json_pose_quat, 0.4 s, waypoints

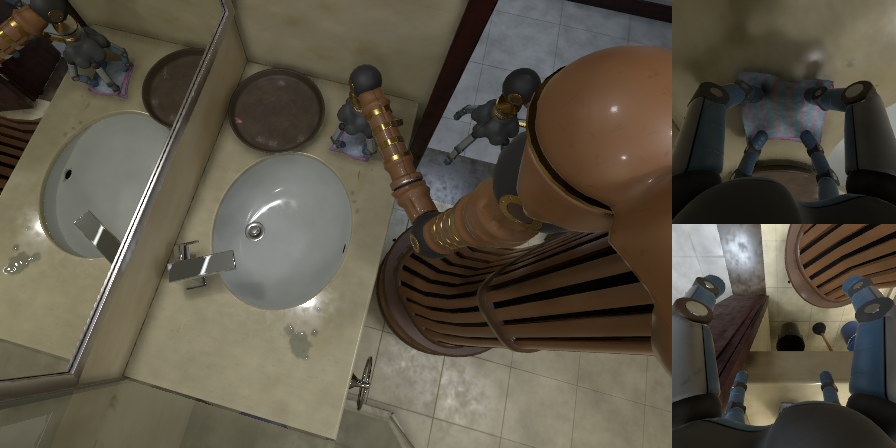R 324 -106 875, 0 0 -100, 0 100 0, 195, tips 0 -110 179, 109 0 179, 0 109 179, -109 0 179. L 546 180 822, 1 1 -100, -100 5 -1, 83, tips 0 51 179, 52 0 178, 0 -51 178, -52 0 179. Camera 50 549 1955, 24 -14 -96, -49 -87 1
{"right": {"position": [0.324, -0.106, 0.875], "rotation": [0.001, 0.000, -1.000, 0.000], "gripper": 0.195, "thumb": [0.000, -0.110, 0.179], "index": [0.109, 0.000, 0.179], "middle": [0.000, 0.109, 0.179], "ring": [-0.109, 0.000, 0.179]}, "left": {"position": [0.546, 0.180, 0.822], "rotation": [0.005, -0.690, 0.724, -0.001], "gripper": 0.083, "thumb": [0.000, 0.051, 0.179], "index": [0.052, 0.000, 0.178], "middle": [0.000, -0.051, 0.178], "ring": [-0.052, 0.000, 0.179]}}

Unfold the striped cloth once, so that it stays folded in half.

{"right": {"position": [0.325, -0.105, 0.876]}, "left": {"position": [0.533, 0.191, 0.818], "rotation": [0.000, -0.735, 0.679, -0.003], "thumb": [0.000, 0.052, 0.179], "index": [0.052, 0.000, 0.179], "middle": [0.000, -0.052, 0.179]}}
